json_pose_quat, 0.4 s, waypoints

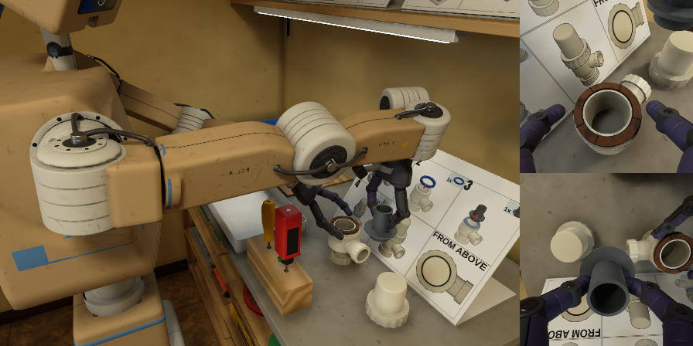R 540 -226 192, 0 0 -100, 8 100 0, 28, tips 0 -21 145, 0 23 146. L 536 -106 104, 53 -58 -62, -74 -67 0, 84, tips 0 49 146, 0 -51 147. Base. Camera 63 -688 624, 36 81 -47, 91 -41 -1
{"right": {"position": [0.540, -0.226, 0.192], "rotation": [0.002, -0.041, -0.999, -0.002], "gripper": 0.028, "thumb": [0.000, -0.021, 0.145], "index": [0.000, 0.023, 0.146]}, "left": {"position": [0.536, -0.106, 0.104], "rotation": [0.177, 0.822, -0.363, 0.401], "gripper": 0.084, "thumb": [0.000, 0.049, 0.146], "index": [0.000, -0.051, 0.147]}, "base": [0.000, 0.000, 0.000]}

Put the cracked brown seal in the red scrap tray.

{"right": {"gripper": 0.013, "thumb": [0.000, 0.006, 0.132], "index": [0.000, -0.018, 0.123]}, "left": {"position": [0.536, -0.107, 0.103], "rotation": [0.177, 0.823, -0.362, 0.401], "gripper": 0.075, "index": [0.000, -0.043, 0.147]}}
